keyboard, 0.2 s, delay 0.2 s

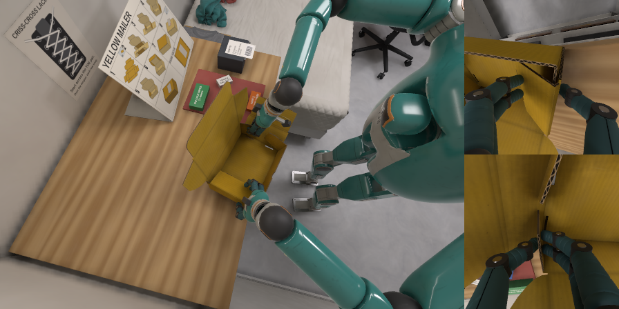R 107 677 351, -26 97 4, -30 -4 -95, 0, tips 0 -10 146, 12 6 147, -12 6 147. L 73 680 106, -19 91 38, -49 25 -84, 50, tips 0 33 146, 12 -34 147, -12 -35 147. Base. Camera 741, 5 94 34, 100 -5 0

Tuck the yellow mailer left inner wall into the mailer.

L> a3 r6 w3 i2 e2 l3 x1 thumb 0 2 0 index 0 -3 0
